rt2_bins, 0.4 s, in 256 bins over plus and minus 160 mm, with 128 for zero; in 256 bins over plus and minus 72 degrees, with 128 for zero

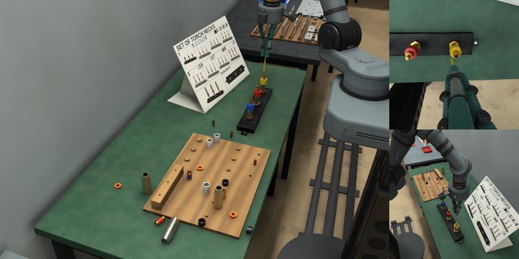R 433 -336 217, 0 1 -100, 68 -73 -1, 7. Base. Camera 165 1161 892, 29 -76 -58, -93 -36 0

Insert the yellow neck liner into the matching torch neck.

0 126 121 125 128 129 128 255 128 128 128
